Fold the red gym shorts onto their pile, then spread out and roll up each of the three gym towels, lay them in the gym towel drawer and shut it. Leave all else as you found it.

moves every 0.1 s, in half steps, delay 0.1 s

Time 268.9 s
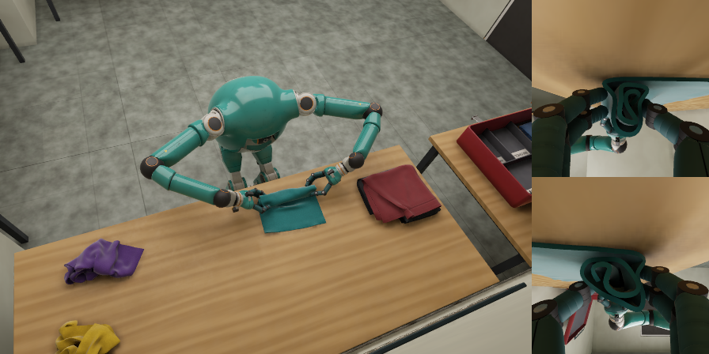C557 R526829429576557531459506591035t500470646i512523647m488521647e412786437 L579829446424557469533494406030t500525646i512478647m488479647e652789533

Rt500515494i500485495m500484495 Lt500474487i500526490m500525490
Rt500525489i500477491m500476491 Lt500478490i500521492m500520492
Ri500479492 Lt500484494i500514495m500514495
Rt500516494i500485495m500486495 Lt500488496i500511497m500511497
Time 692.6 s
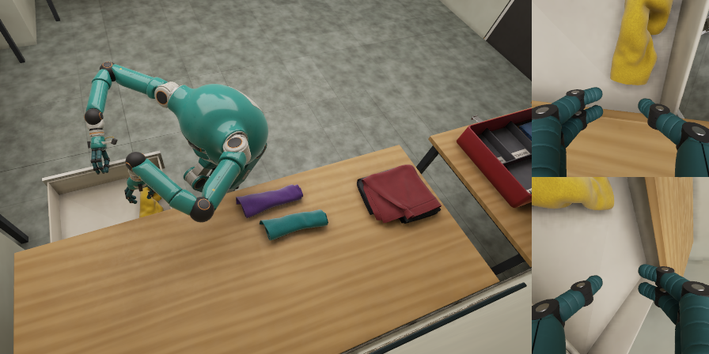C557 R346827458518561423495422438040t500471645i512528646m488528646e334793580 L396823423489599491593514534040t500529645i512472646m488472646e464783391

R522504501521520488500 L500512500
R522504501521520486500 L500510500499500498500
R521504499519522489500 L500512500
R522504501519520489500 L502512499499500498500
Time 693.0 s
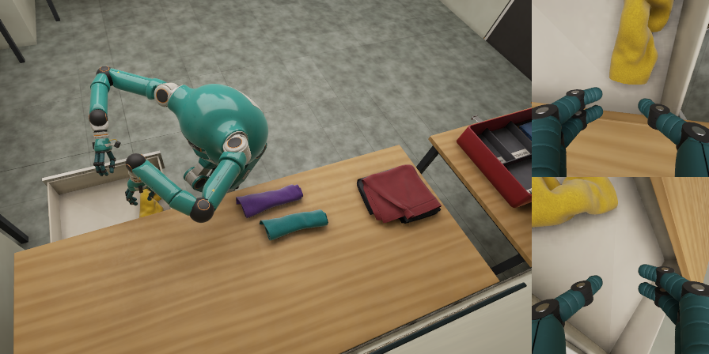C557 R351829458512571431479434428040t500471645i512528646m488528646e331794573 L396825423490599490593513534040t500529645i512472646m488472646e464784391

R522502501521520488500 L502510499
R523504500521520488500 L500510500499500498500
R523504498521520488500 L499512498
R521504499521520488500 L499512498
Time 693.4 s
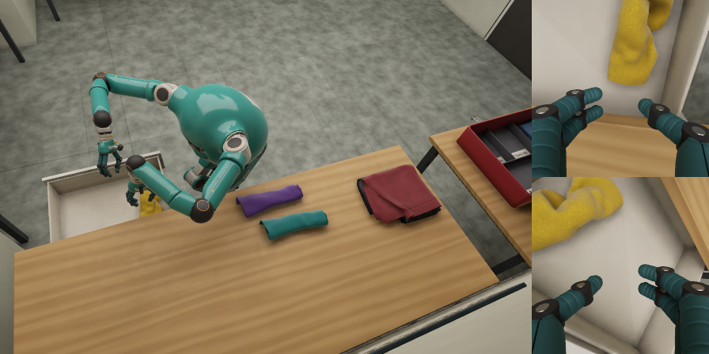C557 R356830458509580441462447424040t500471645i512528646m488528646e329796565 L396828423491599489593512534040t500529645i512472646m488472646e464785391

R521504499521520488500 L500512500499500498500
R522504501521520488500 L500512500
R522506501521520488500 L500510500
R521506499521520488500 L500510500499500498500
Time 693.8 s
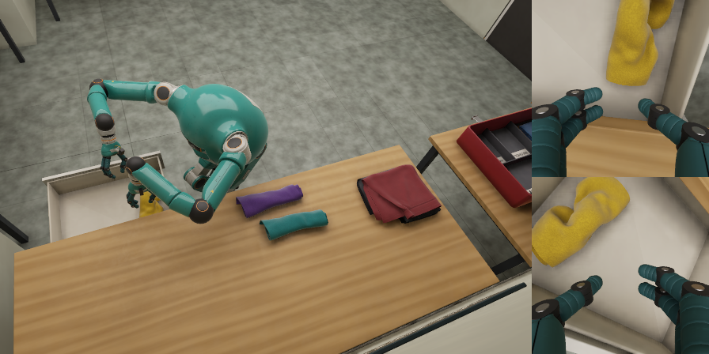C557 R360831459508588453446464424040t500471645i512528646m488528646e327798554 L396830423492599489593511534040t500529645i512472646m488472646e463786391

R521504499521520488500 L502512499
R522506501520520491500 L501514497
R524512508518522496500 L499514498
R526516514515524501500 L500516500499500498500
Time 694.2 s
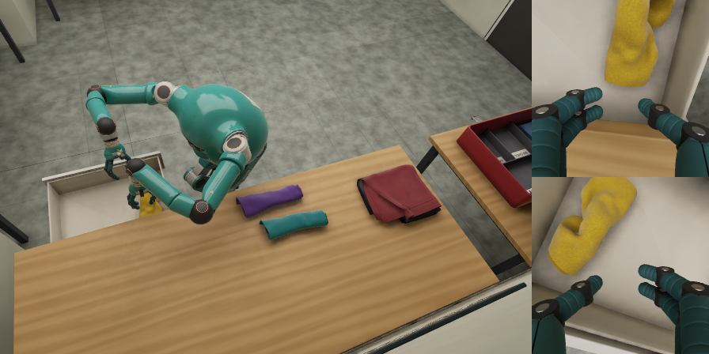C557 R365833459509593465433480429040t500471645i512528646m488528646e327799544 L396833422493599489593510534040t500529645i512472646m488472646e463788391

R527518516515524505500 L501516502
R526520514517524505500 L500516500499500498500
R529520515517524505500 L499518498
R527518516515524505500 L501518497499500498500
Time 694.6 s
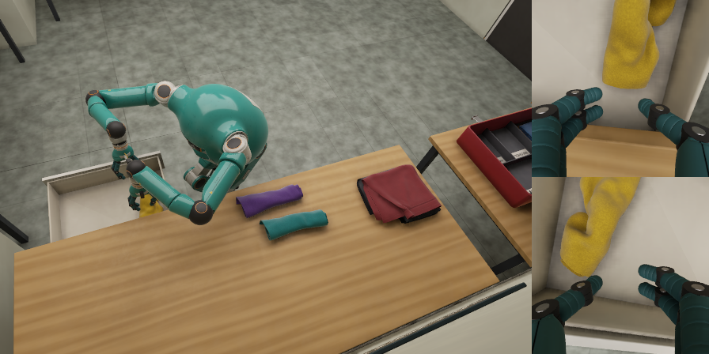C557 R370837463501597476421486441040t500471645i512528646m488528646e328799537 L396837422495599488594509534040t500529645i512472646m488472646e463789391

R527516516515524505500 L502518499
R527518516517524505500e509498454 L500516500499500498500
R526520514517524505500e510486456 L500516500e499502498
R526520514517524505500e510478458 L500516500
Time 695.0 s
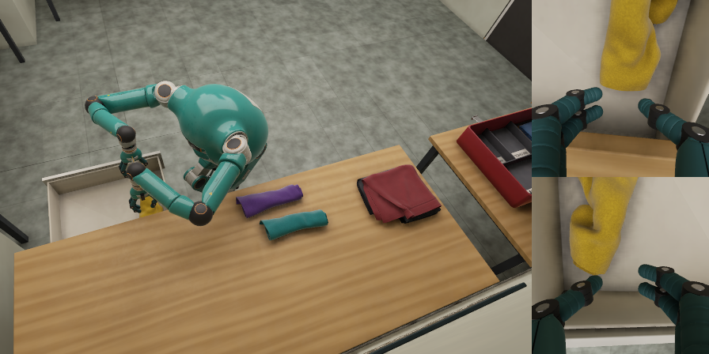C557 R376841467493599488412488454040t500471645i512528646m488528646e329799527 L396841422496599488594508534040t500529645i512472646m488472646e462792391

R527518516517524505500e511474460 L500516500499498498500
R524516515515522505500e511476464 L500518500
R513510508e506486481
R505502502502504499500 L500502500
